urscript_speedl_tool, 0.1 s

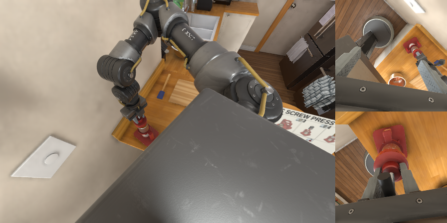R -144 499 280, 1 100 0, 60 0 80, 33. L -253 117 35, 0 100 0, -11 0 99, 110. Base. Head -49 57. Camera 1628, 0 84 54, 100 0 0

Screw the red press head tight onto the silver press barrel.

speedl(in_tool([0.000, 0.000, 0.000, 0.00, 0.00, 0.00]), a=5) # right
rq_move(198) # right
speedl(in_tool([0.000, 0.000, 0.000, 0.00, 0.00, 0.00]), a=5) # left
rq_move(0) # left
set_base([0.000, 0.000, 0.00])
set_head([0.00, 0.00])
